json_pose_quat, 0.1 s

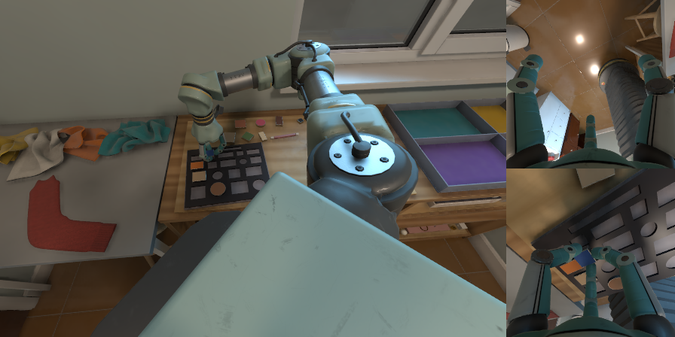R 443 -321 65, 0 -1 -100, -97 24 -1, 22, tips 0 -23 147, 8 5 146, -20 12 147. L 426 511 342, -1 0 -100, 70 -71 0, 142, tips 0 82 147, 71 -41 147, -71 -41 147. Base. Head -53 55. Camera 68 -56 598, 34 -45 -82, -80 -60 0
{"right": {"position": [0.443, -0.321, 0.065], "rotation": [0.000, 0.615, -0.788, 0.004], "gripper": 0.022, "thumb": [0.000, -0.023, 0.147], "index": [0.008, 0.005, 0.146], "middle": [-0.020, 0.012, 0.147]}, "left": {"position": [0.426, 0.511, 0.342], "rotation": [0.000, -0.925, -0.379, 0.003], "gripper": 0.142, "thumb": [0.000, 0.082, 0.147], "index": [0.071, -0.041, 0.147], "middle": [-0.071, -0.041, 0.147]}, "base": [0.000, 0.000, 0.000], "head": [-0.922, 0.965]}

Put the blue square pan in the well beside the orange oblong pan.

{"right": {"position": [0.429, -0.302, 0.051], "rotation": [0.000, 0.613, -0.790, 0.001], "gripper": 0.007, "thumb": [0.000, -0.015, 0.144], "index": [0.001, 0.001, 0.142], "middle": [-0.011, 0.004, 0.142]}}
